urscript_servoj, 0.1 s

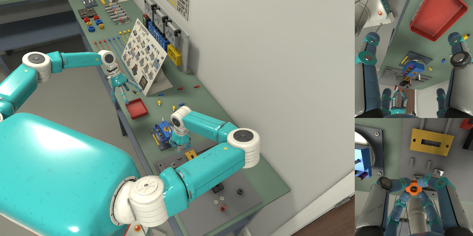R joints 76 55 -90 109 83 -69 -124, 416 -218 124, 0 0 -100, -97 -24 0, 20, tips 0 -16 122, 17 0 122, 0 17 122, -17 0 122. L joints 81 37 -88 58 -56 65 60, 567 137 168, -8 -44 -90, 81 49 -32, 126, tips 0 73 123, 73 0 123, 0 -73 123, -73 0 123. Torso joints 579. Base. Camera -145 -409 1057, 59 22 -77, 39 -92 3
servoj([1.3316, 0.9650, -1.5794, 1.8952, 1.4443, -1.1987, -2.1713]) # right
rq_move(214) # right
set_thumb([0.000, -0.016, 0.122]) # right
set_index([0.017, 0.000, 0.122]) # right
set_middle([0.000, 0.017, 0.122]) # right
set_ring([-0.017, 0.000, 0.122]) # right
servoj([1.4124, 0.6465, -1.5371, 1.0039, -0.9805, 1.1341, 1.0512]) # left
rq_move(0) # left
set_thumb([0.000, 0.073, 0.123]) # left
set_index([0.073, 0.000, 0.123]) # left
set_middle([0.000, -0.073, 0.123]) # left
set_ring([-0.073, 0.000, 0.123]) # left
set_torso([0.579])
set_base([0.000, 0.000, 0.0000])

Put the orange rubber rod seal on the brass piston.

servoj([1.3736, 0.8365, -1.5463, 1.7305, 1.5093, -1.2502, -2.1718]) # right
rq_move(244) # right
set_thumb([0.000, -0.005, 0.117]) # right
set_index([0.001, 0.000, 0.114]) # right
set_middle([0.000, 0.001, 0.114]) # right
set_ring([-0.001, 0.000, 0.114]) # right
servoj([1.4117, 0.6462, -1.5371, 1.0029, -0.9804, 1.1341, 1.0503]) # left
set_base([0.000, 0.000, 0.0003])
